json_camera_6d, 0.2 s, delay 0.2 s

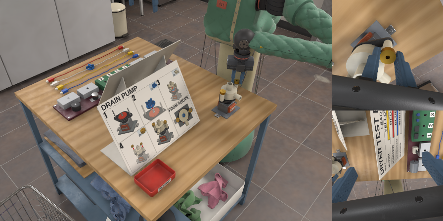R -93 -423 1219, 0 75 66, -82 -37 43, 110. L 324 -136 1390, 0 75 66, 99 9 -10, 25. Base. Camera 948, 0 -76 -65
{"right": {"position": [-0.093, -0.423, 1.219], "rotation": [-0.570, 0.541, -0.619, -0.822, -0.374, 0.431], "gripper": 0.110}, "left": {"position": [0.324, -0.136, 1.390], "rotation": [0.131, -0.650, 0.748, 0.991, 0.086, -0.099], "gripper": 0.025}, "base": [0.000, 0.000, 0.000]}

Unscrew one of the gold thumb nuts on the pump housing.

{"right": {"position": [-0.093, -0.423, 1.220], "rotation": [-0.570, 0.541, -0.618, -0.821, -0.374, 0.430], "gripper": 0.110}, "left": {"position": [0.323, -0.138, 1.391], "rotation": [-0.713, -0.458, 0.531, 0.701, -0.467, 0.539], "gripper": 0.017}, "base": [0.000, 0.000, 0.000]}
